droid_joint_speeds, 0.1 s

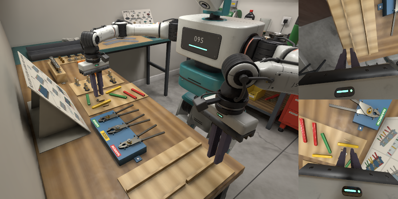R joints 88 47 -85 90 89 -93 -57, 510 -270 74, 0 0 -100, 99 16 0, 17. L joints 98 69 -90 114 96 -96 -143, 402 328 113, 0 0 -100, -13 -99 0, 15. Torso joints 356. Base. Camera 763 508 521, -50 -69 -53, -81 58 1

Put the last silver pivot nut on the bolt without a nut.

[-0.25, 0.18, -0.02, 0.01, -0.15, 0.21, -1.06, 0.87, -0.10, 0.02, -0.06, 0.03, -0.09, 0.12, -0.01, 0.88, 0.052, 0.000, 0.000, 0.00]
